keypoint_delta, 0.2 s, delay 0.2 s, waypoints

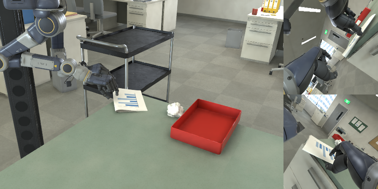R -124 594 1194, 42 91 -2, 91 -42 -3, 16, tips 15 25 124, 15 69 125, 6 43 74, -10 40 65, -21 39 59. L -156 588 1345, 75 63 20, -66 70 28, 33, tips 15 -13 124, 15 -80 125, 6 -43 74, -10 -40 67, -21 -39 59. Camera 629, 1 44 90, 100 -3 0

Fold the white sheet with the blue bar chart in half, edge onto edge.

R502469499497502502505498501t500500500i499501500m500500499r500500500l500500500 L500500500497503501503497499t500500500i500499500m500500500r500500500l499500500
